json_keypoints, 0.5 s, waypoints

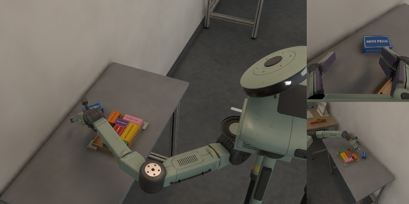R 924 -72 79, 54 -55 -63, -72 -70 0, 102. Camera 203 1093 1404, 23 -70 -68, -95 -31 0
{"arm": {"points": [859.0, -5.5, 155.3, 967.5, -29.4, 79.3, 879.9, -114.4, 78.9]}}

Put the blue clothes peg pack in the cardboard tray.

{"arm": {"points": [863.2, -105.6, 153.8, 972.9, -126.0, 78.5, 888.4, -214.0, 78.1]}}
